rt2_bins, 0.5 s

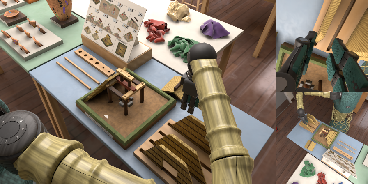R 447 -636 202, 4 -1 -100, -91 40 -4, 30. Base. Camera -172 -583 877, 68 16 -72, 24 -97 0

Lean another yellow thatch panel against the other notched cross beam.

0 122 110 116 131 134 108 187 128 128 128
